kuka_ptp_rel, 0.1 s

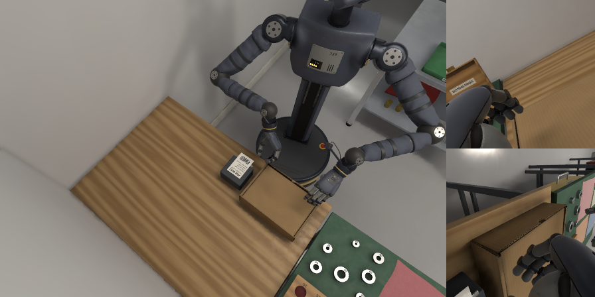R joints 35 40 -62 123 24 -69 -36, 478 -107 147, 66 -31 -69, 7 93 -35, 26, tips 15 27 124, 21 67 125, 4 68 125, -13 68 122, -27 70 109. L joints 46 51 -66 110 26 -40 58, 571 137 182, 24 -28 -93, -92 25 -31, 74, tips 15 -2 125, 21 -91 125, 4 -91 126, -13 -92 121, -27 -91 108. Torso joints 814. Base. Camera 1051 4 1386, -39 -21 -89, -39 92 -5

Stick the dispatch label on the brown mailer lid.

R: PTP_REL {A1 0.54, A2 -0.17, A3 -1.34, A4 0.68, A5 -1.03, A6 -1.98, A7 -1.33}
L: GRIP(74.5)
